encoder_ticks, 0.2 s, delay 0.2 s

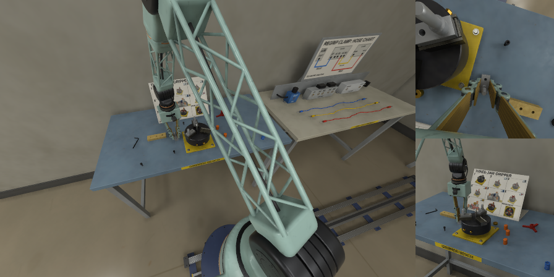R joints -18 47 104 0 29 9, 765 239 31, 0 0 -100, -16 99 0, 25. Torso joints 167. Camera 56 190 745, 65 -17 -74, -26 -97 0
1842,2579,3232,2044,2381,2150,25,167

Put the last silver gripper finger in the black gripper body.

1843,2572,3233,2043,2387,2156,0,167
